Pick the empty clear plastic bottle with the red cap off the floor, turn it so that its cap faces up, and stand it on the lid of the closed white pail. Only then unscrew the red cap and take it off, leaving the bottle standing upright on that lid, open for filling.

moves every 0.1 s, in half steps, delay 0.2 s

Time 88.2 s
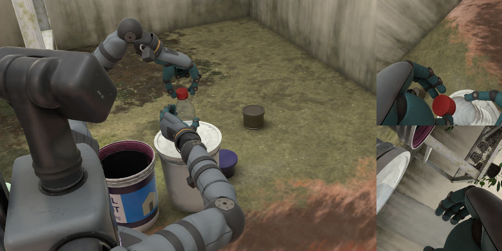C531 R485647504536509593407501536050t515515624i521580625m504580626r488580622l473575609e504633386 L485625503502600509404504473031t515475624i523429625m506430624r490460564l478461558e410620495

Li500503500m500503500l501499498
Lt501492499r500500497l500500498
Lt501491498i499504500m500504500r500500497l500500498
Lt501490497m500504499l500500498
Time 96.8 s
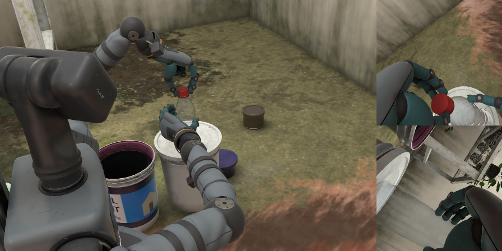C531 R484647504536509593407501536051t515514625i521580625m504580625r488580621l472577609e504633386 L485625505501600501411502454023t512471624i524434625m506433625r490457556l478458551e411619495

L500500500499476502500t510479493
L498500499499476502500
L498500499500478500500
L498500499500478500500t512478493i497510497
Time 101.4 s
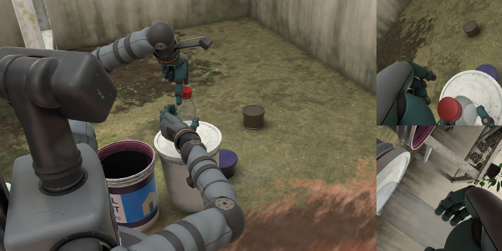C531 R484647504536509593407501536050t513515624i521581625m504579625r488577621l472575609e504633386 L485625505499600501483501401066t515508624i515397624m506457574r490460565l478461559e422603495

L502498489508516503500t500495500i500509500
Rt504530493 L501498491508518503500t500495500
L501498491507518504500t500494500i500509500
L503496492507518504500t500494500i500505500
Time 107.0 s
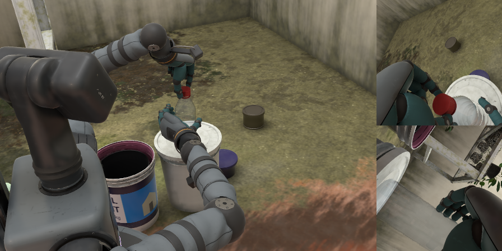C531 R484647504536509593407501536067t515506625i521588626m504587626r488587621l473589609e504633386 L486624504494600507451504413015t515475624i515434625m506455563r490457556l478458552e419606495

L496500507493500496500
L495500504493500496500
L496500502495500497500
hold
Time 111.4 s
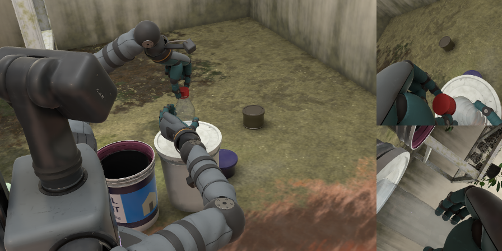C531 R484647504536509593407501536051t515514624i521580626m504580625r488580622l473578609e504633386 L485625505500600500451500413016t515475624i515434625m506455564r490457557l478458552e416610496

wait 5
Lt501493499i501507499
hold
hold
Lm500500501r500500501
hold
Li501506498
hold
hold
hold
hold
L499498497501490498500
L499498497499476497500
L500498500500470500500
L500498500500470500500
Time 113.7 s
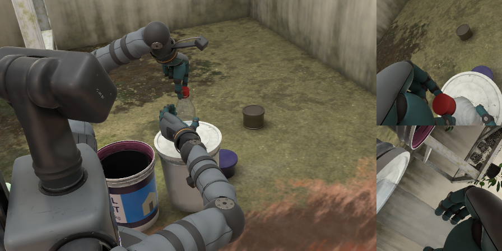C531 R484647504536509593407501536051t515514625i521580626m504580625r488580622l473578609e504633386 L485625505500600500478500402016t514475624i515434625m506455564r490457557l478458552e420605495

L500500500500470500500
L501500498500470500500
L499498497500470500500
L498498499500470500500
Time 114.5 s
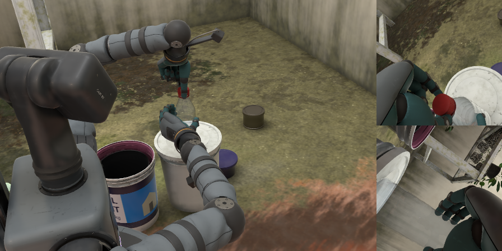C531 R484647504536509593407501536051t515514625i521580626m504580626r488580622l473578609e504633386 L486625505501600499525499403016t514475624i515434625m506455564r490457557l478458552e426592491

R499500497 L500498500500470500500
L501500498502472501500
L501500498502482501500
hold
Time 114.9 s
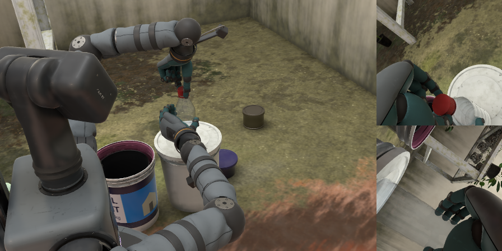C531 R484647504536509593407501536051t515514625i521580626m504580626r488580622l473578609e504633386 L486625505501600499546499411016t514475624i515434625m506455564r490457557l478458552e430586488

hold
Lt502495499i500503499
Lt500499500i500501500
Lt500501500i500499500
Lt500502500i500498500
Lt501502500i500498500
Lt501502500i500497500
Lt501503500i500497500
hold
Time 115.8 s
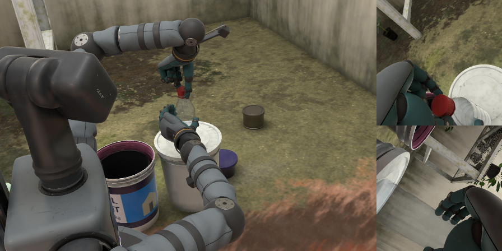C531 R484647504536509593407501536051t515514624i521580626m504580626r488580622l473578609e504633386 L486625505500600500551500414019t514478624i515432625m506455564r490457557l478458552e432584487

Li500498500m500501503r500501502l500501501
Lm500501506r500502504l501503503
Li500498500m500501507r500501504l500501503
Lt501500500m500500506r500500504l501502503
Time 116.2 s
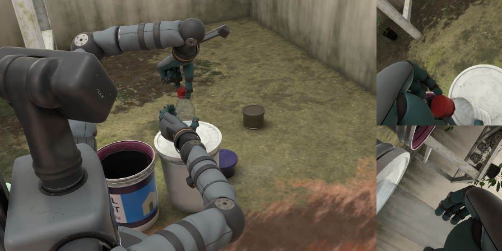C531 R484647504536509593407501536051t515514624i521580626m504580626r488580622l473578609e504633386 L486625505500600500551500414023t514480624i515429625m506455565r490458557l478458552e432584487

Lm500500504r500500504l501500505
Lr500500502
Lm500500502r500500502l500500503
L498498499500508500500r500500502
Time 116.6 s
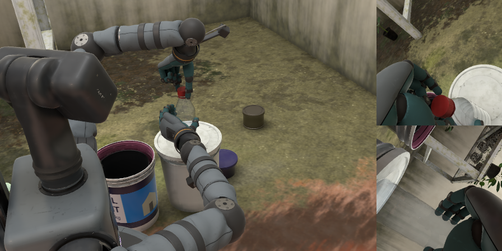C531 R484647504536509593407501536051t515514624i521580626m504580626r488580622l473578609e504633386 L486625505500600500551500414024t515481624i515426625m506456572r490459563l479461556e432584487

L498498499500528500500
L498498499500546500500r500501501
L500498500500552500500
L500498500500552500500
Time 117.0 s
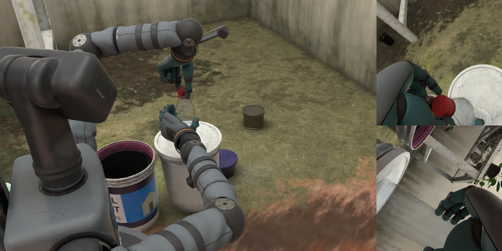C531 R484647504536509593407501536051t515514624i521580626m504580626r488580622l473578609e504633386 L486625505500600500542500409024t515481624i515426625m506456574r490459565l479461559e430585487

L498500499501552498500
L499500497501552498500
L501500498502552501500
L500498500502552501500
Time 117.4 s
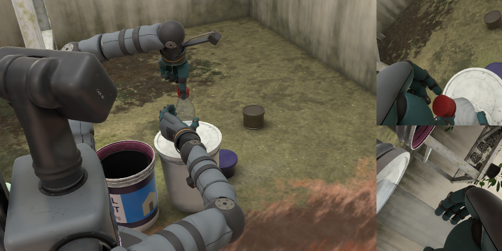C531 R484647504536509593407501536051t515514624i521580626m504580626r488580622l473578609e504633386 L485625505500600500503500400024t515481624i515426625m506456574r490460566l479461559e421592491

L498498499500552500500
L498498499500552500500
L501500498500552500500
L498500499500552500500
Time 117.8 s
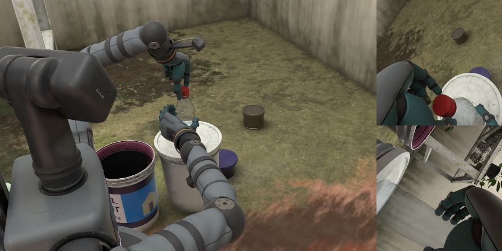C531 R484647504536509593407501536051t515514624i521580626m504580626r488580622l473578609e504633386 L485625505500600500464500407024t515481624i515426625m506456574r490460566l479461559e415602494

Rt502520497i499489499r501496499 L498498499500552500500
L498498499502552501500
L498498499503552499500
L498500499500552500500
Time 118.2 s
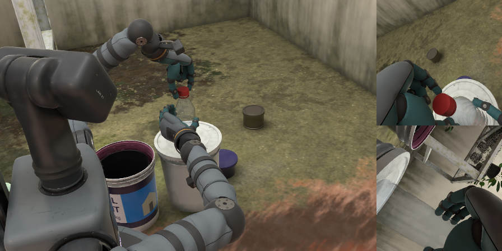C531 R484647504536509593407501536051t515514625i521580626m504580626r488580622l473578609e504633386 L485625505500600500430500429024t515481624i515426625m506456574r490460566l479461559e413614495

L500500500500552500500
L500498500500552500500
L499498497500552500500
L499500497503552499500
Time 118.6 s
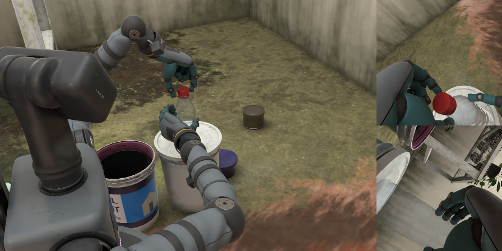C531 R484647504536509593407501536051t515514625i520580626m504580626r488580621l473578609e504633386 L485625505500600500408500462024t515481624i515426625m506456574r490460566l479461559e413620496

L498500499503542499500
L498498499500522500500
hold
hold
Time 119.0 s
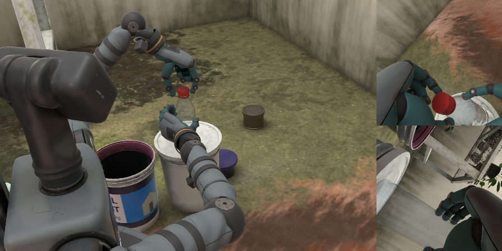C531 R484647504536509593407501536051t515514625i520580626m504580626r488580621l473578609e504633386 L485625505501600501400501498024t515481624i515426625m506456574r490460566l479461559e413620496

L500500500
hold
hold
L498498499
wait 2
Lt500498500
Lt500495500i500504500
Lt500495500
Lt500495500
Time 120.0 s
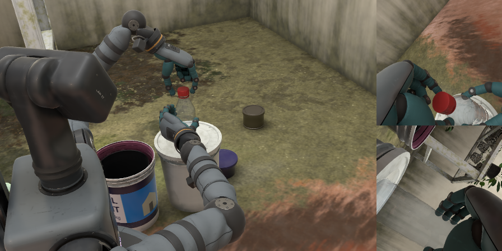C531 R484647504536509593407501536051t515514625i520580626m504580626r488580621l473578609e504633386 L485625506500600500400500501024t515480624i515426625m506456574r490460566l479461559e413619496

Lt500496500i500504500
Lt500496500
Rr500497500 Lt500496500i500499500
Lt500497499i501502499
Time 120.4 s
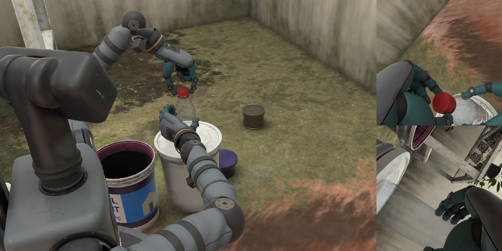C531 R484647504536509593407501536051t515514625i520580626m504580626r488580621l473578609e504633386 L485625506500600500400500501016t515474624i515430625m506456574r490460566l479461559e413619496

Lt500494498i501507499m500500497r500500497l500499498
Ll501500497
Lm500500497r500500497l501499497
Lt500494499m500500497r500500497l501499498
Lm500500497r500500497l500500498
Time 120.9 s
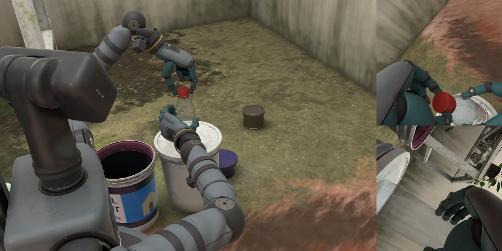C531 R484647504536509593407501536051t515514625i520580626m504580626r488580621l473578609e504633386 L485625506500600500400500501014t515473624i515431625m506456572r490460563l479461557e413619496

Lm500500497r500500497l500500498
hold
Lm500500497r500499498l500499498
hold
hold
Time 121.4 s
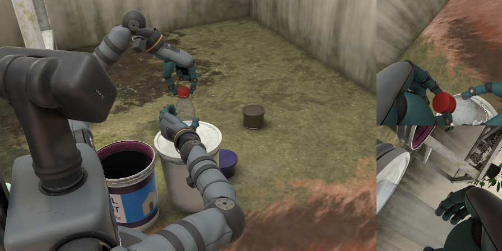C531 R484647504536509593407501536051t515514625i520580626m504580626r488580621l473578609e504633386 L485625506501600500400501501014t515473624i515431625m507456568r490460560l479460554e413619496

Lm500499498r499499499l500499499
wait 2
L498498499500490500500
L498500499500466500500
L500500500500446500500
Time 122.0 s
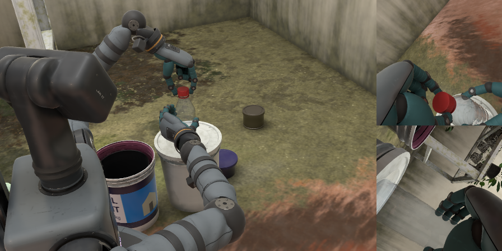C531 R484647504536509593407501536051t515514625i520580626m504580626r488580621l473578609e504633386 L485625506501600500400501501015t515473624i515431625m507455564r490458558l478458552e413619496

L500498500500438500500
L499498497500436500500
L499498497500436500500
L500498500500438500500
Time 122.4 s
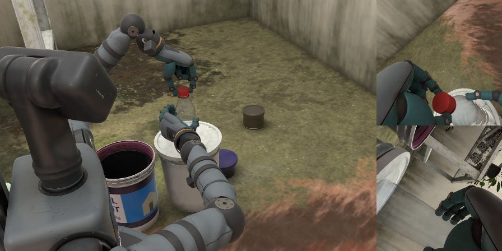C531 R484647504536509593407501536051t515514625i520580626m504580626r488580621l473578609e504633386 L485625506500600500406500466015t514473624i515431625m507455564r490458558l478458552e413621496

L500498500500440500500
L499498497500440500500t502493499
L499500497500442500500
L500500500500444500500
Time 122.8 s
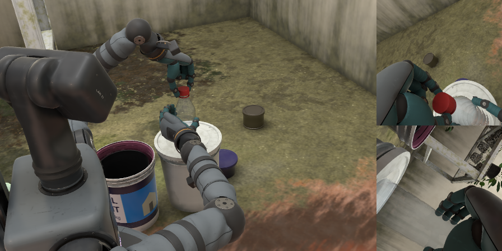C531 R484647504536509593407501536051t515514625i520580626m504580626r488580622l473578609e504633386 L485625505500600500432500427015t514473624i516431625m507455564r490458558l478458552e413613495

L500498500498446499500
L500498500498448499500
L498500499500460500500t503493498
L498500499501480498500
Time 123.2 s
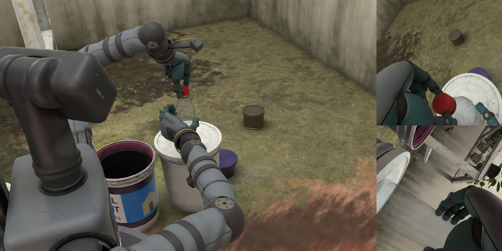C531 R484647504536509593407501536051t515514625i520580626m504580626r488580622l473578609e504633386 L485625505500600500469500405015t514474625i516432625m507455564r490458558l478458552e415599493

hold
L500498500500500500500
hold
hold
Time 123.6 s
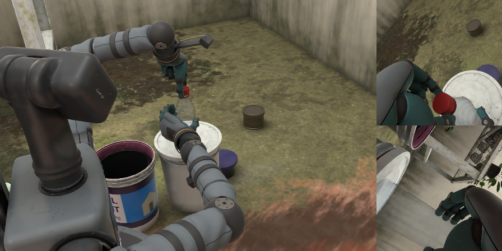C531 R484647504536509593407501536051t515514625i520580626m504580626r488580622l473578609e504633386 L485625505501600500488500401015t515474624i516432625m507455564r490458558l478458552e417593491

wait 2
L499496497
Le499490494
L500496500
L500494500
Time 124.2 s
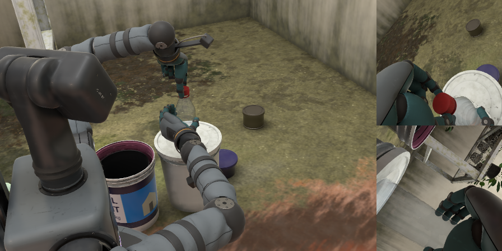C531 R484647504536509593407501536051t515514625i520580626m504580626r488580622l473578609e504633386 L485625505500600500487500401015t515474624i516432625m507455564r490458558l478458552e418593491

Le498490496
L498498499e500502500
hold
hold
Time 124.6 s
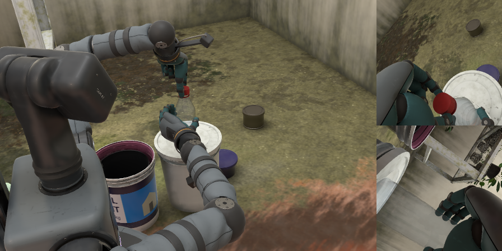C531 R484647504536509593407501536051t515514625i520580626m504580626r488580622l473578609e504633386 L485625505500600500487500401015t515474624i516432625m507455564r490458558l478458552e417591490

L501498498
hold
Lt503492499i500504499
hold
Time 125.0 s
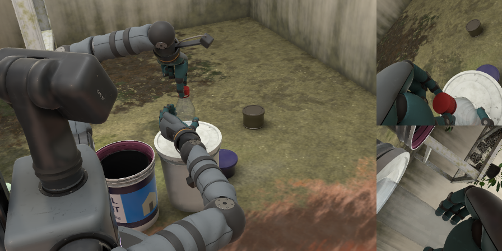C531 R484647504536509593407501536051t515514625i520580626m504580626r488580622l473578609e504633386 L485625505500600500487500401015t515474624i516432625m507455564r490458558l478458552e417592490

hold
hold
Lt500493498i501506498
L498500499
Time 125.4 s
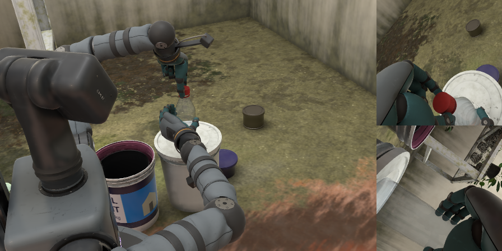C531 R484647504536509593407501536051t515514625i520580626m504580626r488580622l473578609e504633386 L485625505500600500487500401015t516473624i515431625m507455564r490458558l478458552e417592490

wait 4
L500500500
Rt501520497i501489499m501494499r499497499
hold
hold
Lt500496500i500503500
Lt500499500i500501500
Lt500501500i500499500
Lt500501500i500498500
Lt500502500i500498500
Li500498500
Lt501502500i500499500
